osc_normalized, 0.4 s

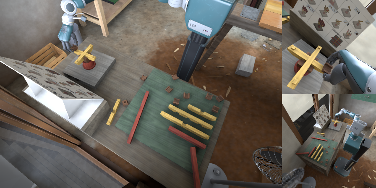R 550 -577 1015, 0 0 -100, 98 19 0, 33, tips 15 21 124, 24 69 125, 6 68 126, -10 43 56, -22 41 51. Base. Camera 862 174 1707, -38 -28 -88, -59 81 0

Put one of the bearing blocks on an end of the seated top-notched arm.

[0.000, 0.000, 0.136, 0.000, 0.000, 0.000, -0.05, -0.001, -0.059, -0.001, 0.001, 0.066, 0.001, 0.000, 0.072, 0.001, 0.002, -0.007, 0.024, -0.001, -0.004, 0.016, 0.000, 0.000, 0.000]
